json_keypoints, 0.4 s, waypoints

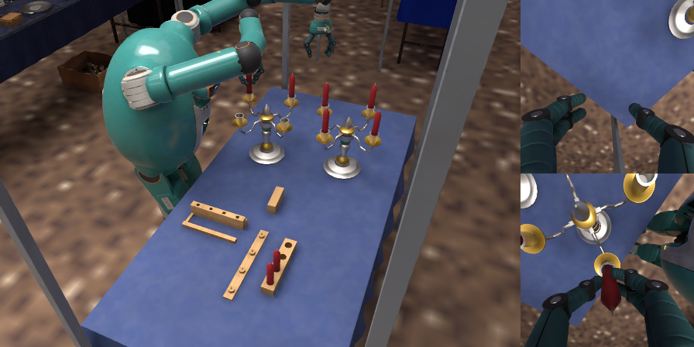R 282 147 1040, -2 -4 -100, -94 -34 3, 10, tips 0 -13 145, 12 13 146, -12 14 146. L 532 393 1048, 0 0 -100, -92 -39 0, 60, tips 0 39 145, 12 -38 147, -12 -38 147. Base. Camera 550 -1329 1883, -12 74 -66, 99 14 -2
{"right": {"points": [284.0, 151.5, 1160.3, 295.9, 151.8, 1040.0, 267.8, 141.5, 1040.9], "thumb": [0.0, -13.5, 145.0], "index": [11.5, 12.6, 146.5], "middle": [-11.5, 14.4, 145.7]}, "left": {"points": [532.4, 393.0, 1167.8, 495.7, 377.0, 1047.8, 569.2, 408.4, 1047.8], "thumb": [0.0, 39.2, 145.2], "index": [11.5, -37.8, 146.6], "middle": [-11.5, -37.8, 146.7]}, "base": [0.0, 0.0, 0.000]}

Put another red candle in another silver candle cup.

{"right": {"points": [283.9, 152.3, 1158.3, 300.6, 153.6, 1037.8, 263.1, 139.8, 1039.1], "thumb": [0.0, -19.4, 145.5], "index": [11.5, 18.3, 147.0], "middle": [-11.5, 20.2, 146.1]}, "left": {"points": [532.6, 393.7, 1169.1, 495.8, 377.7, 1049.1, 569.6, 409.2, 1049.1], "thumb": [0.0, 39.4, 145.2], "index": [11.5, -38.2, 146.6], "middle": [-11.5, -38.2, 146.8]}, "base": [-0.2, -0.4, 0.000]}
